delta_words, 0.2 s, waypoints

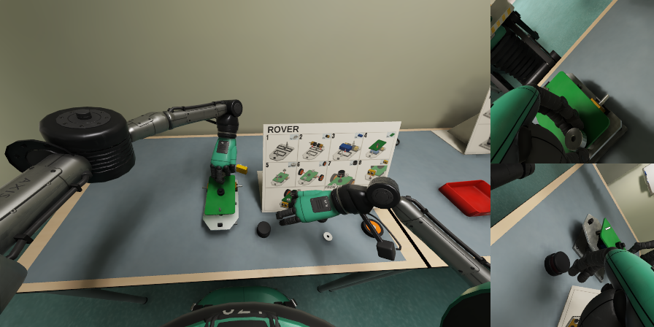R 154 458 206, -7 96 27, -99 -5 -9, 80, tips 15 -1 124, 24 94 125, 6 94 126, -10 40 66, -21 39 60. L -80 444 357, 1 100 0, 20 0 98, 21, tips 16 -29 124, 24 -64 126, 6 -65 125, -10 -42 56, -22 -41 51. Base. Head -2 42. Camera 1341, 0 73 68, 100 0 0

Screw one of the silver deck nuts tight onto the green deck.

R right 0t500500500i500500500m500500500r500500499l500500500 L down 1 near 1 ccw 11 tipleft 1 open 4t500502500i499497500m500498500r500500500l500500500 B500500500
